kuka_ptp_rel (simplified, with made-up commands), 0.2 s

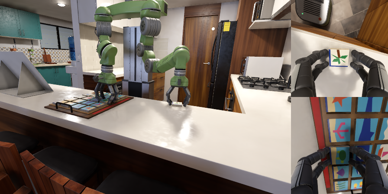R joints -41 22 52 22 134 123 -92, 489 144 989, 0 -7 -100, 0 -100 7, 46, tips 19 -31 146, 18 31 146, -18 31 146, -18 -31 146. L joints 52 -29 69 71 124 143 -4, 301 477 976, 0 0 -100, -25 97 0, 59, tips 18 38 146, 18 -37 146, -18 -37 146, -18 38 147. Torso joints 821. Base. Camera 1120 675 1225, -87 -42 -26, -44 90 2

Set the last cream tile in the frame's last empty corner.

R: GRIP(31.2)
R: SET_thumb({thumb_x 0.0, thumb_y -7.8, thumb_z 2.5})
R: SET_index({index_x 0.0, index_y 12.5, index_z 4.7})
R: SET_middle({middle_x 0.0, middle_y 11.6, middle_z 4.5})
R: SET_ring({ring_x 0.0, ring_y -11.7, ring_z 3.6})
L: PTP_REL {A1 -0.07, A2 -0.22, A3 -0.10, A4 0.28, A5 0.07, A6 -0.09, A7 0.14}
L: GRIP(52.6)
L: SET_thumb({thumb_x 0.0, thumb_y -4.8, thumb_z 0.0})
L: SET_index({index_x 0.0, index_y 4.9, index_z 0.0})
L: SET_middle({middle_x 0.0, middle_y 4.9, middle_z 0.0})
L: SET_ring({ring_x 0.0, ring_y -4.9, ring_z 0.0})
